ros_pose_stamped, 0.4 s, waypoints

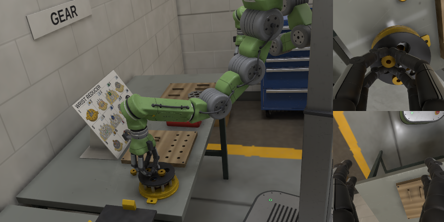R 377 -371 144, 0 0 -100, 0 100 0, 126, tips 18 -74 147, 18 74 147, -18 74 147, -18 -74 147. L 363 624 66, 0 0 -100, -15 -99 0, 0, tips 19 7 146, 18 -6 147, -18 -7 146, -18 7 146. Base. Camera -292 1336 761, 54 -72 -44, -83 -54 -14
right_pose: {position: {x: 0.3768, y: -0.3708, z: 0.1444}, orientation: {x: 0.000, y: -1.000, z: 0.000, w: 0.001}}
right_gripper: {position: 0.1261}
right_thumb: {thumb_x: 0.0184, thumb_y: -0.0738, thumb_z: 0.1467}
right_index: {index_x: 0.0184, index_y: 0.0736, index_z: 0.1467}
right_middle: {middle_x: -0.0184, middle_y: 0.0736, middle_z: 0.1467}
right_ring: {ring_x: -0.0184, ring_y: -0.0736, ring_z: 0.1467}
left_pose: {position: {x: 0.3627, y: 0.6240, z: 0.0655}, orientation: {x: 0.997, y: -0.073, z: -0.001, w: 0.001}}
left_gripper: {position: 0.0000}
left_thumb: {thumb_x: 0.0190, thumb_y: 0.0068, thumb_z: 0.1461}
left_index: {index_x: 0.0184, index_y: -0.0059, index_z: 0.1466}
left_middle: {middle_x: -0.0184, middle_y: -0.0068, middle_z: 0.1462}
left_ring: {ring_x: -0.0184, ring_y: 0.0066, ring_z: 0.1461}
base: {forward: 0.0000, left: 0.0000, turn_left: 0.000}

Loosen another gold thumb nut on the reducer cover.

right_pose: {position: {x: 0.3765, y: -0.3713, z: 0.1443}, orientation: {x: 0.000, y: -1.000, z: 0.000, w: 0.000}}
left_pose: {position: {x: 0.3624, y: 0.6232, z: 0.0764}, orientation: {x: 0.901, y: -0.433, z: 0.001, w: -0.001}}
left_gripper: {position: 0.0175}
left_thumb: {thumb_x: 0.0182, thumb_y: 0.0163, thumb_z: 0.1463}
left_index: {index_x: 0.0184, index_y: -0.0161, index_z: 0.1468}
left_middle: {middle_x: -0.0184, middle_y: -0.0164, middle_z: 0.1465}
left_ring: {ring_x: -0.0184, ring_y: 0.0167, ring_z: 0.1465}
